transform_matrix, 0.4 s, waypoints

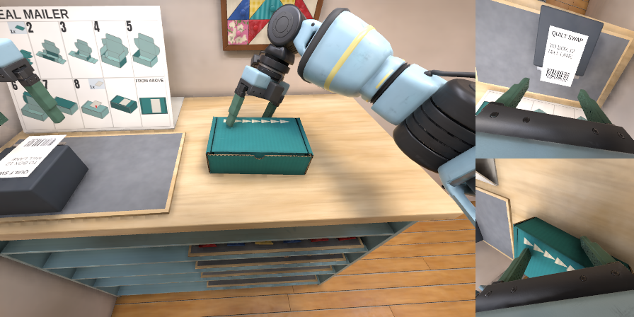R 624 -49 905, -21 40 -89, 43 -79 -45, 97. L 551 377 986, 0 0 -100, -2 100 0, 96. Base. Head -3 46. Camera 231 -4 1181, 70 -4 -72, -5 -100 0
right matrix: 0.879 0.426 -0.213 0.624 0.476 -0.786 0.395 -0.049 0.001 -0.449 -0.894 0.905; gripper: 0.097
left matrix: -1.000 -0.015 0.000 0.551 -0.015 1.000 -0.002 0.377 0.000 -0.002 -1.000 0.986; gripper: 0.096
base: 0.000 0.000 0.000
head: -0.051 0.800

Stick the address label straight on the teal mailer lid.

right matrix: 0.882 0.427 -0.200 0.625 0.472 -0.803 0.364 -0.049 -0.005 -0.416 -0.909 0.895; gripper: 0.096
left matrix: -1.000 -0.016 0.000 0.552 -0.016 1.000 -0.002 0.380 0.000 -0.002 -1.000 0.962; gripper: 0.088
